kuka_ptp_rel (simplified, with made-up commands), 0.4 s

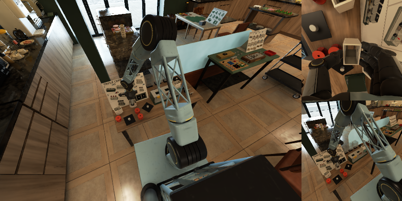R joints -1 43 21 113 -33 27 49, 641 183 111, 4 0 -100, 100 -5 4, 44, tips 0 -35 175, 30 32 178, 0 32 178, -30 33 178. Torso joints 555. Base. Camera 11 182 937, 57 -18 -80, -30 -96 0

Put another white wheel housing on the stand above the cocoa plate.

PTP_REL {A1 9.05, A2 -3.59, A3 4.08, A4 1.67, A5 0.04, A6 2.79, A7 -6.97}
GRIP(29.2)
SET_torso({t1 1.2})
